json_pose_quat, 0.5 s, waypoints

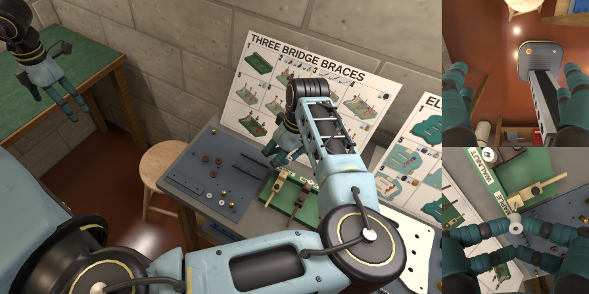R 525 -290 962, 0 0 -100, -90 44 0, 8, tips 19 -11 109, 19 13 109, -19 6 108, -19 -6 108. L 318 250 1047, 0 0 -100, 0 -100 0, 112, tips 19 66 131, 19 -66 131, -19 -66 131, -19 66 131. Base. Camera 93 -344 1553, 51 29 -81, 52 -86 2
{"right": {"position": [0.525, -0.290, 0.962], "rotation": [0.000, -0.528, 0.849, -0.001], "gripper": 0.008, "thumb": [0.019, -0.011, 0.109], "index": [0.019, 0.013, 0.109], "middle": [-0.019, 0.006, 0.108], "ring": [-0.019, -0.006, 0.108]}, "left": {"position": [0.318, 0.250, 1.047], "rotation": [0.000, 1.000, 0.000, -0.001], "gripper": 0.112, "thumb": [0.019, 0.066, 0.131], "index": [0.019, -0.066, 0.131], "middle": [-0.019, -0.066, 0.131], "ring": [-0.019, 0.066, 0.131]}, "base": [0.000, 0.000, 0.000]}

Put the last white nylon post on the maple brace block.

{"right": {"position": [0.524, -0.290, 0.949], "rotation": [-0.003, -0.526, 0.851, 0.000], "gripper": 0.000, "thumb": [0.019, -0.008, 0.107], "index": [0.019, 0.008, 0.106], "middle": [-0.019, 0.004, 0.106], "ring": [-0.019, -0.004, 0.106]}}
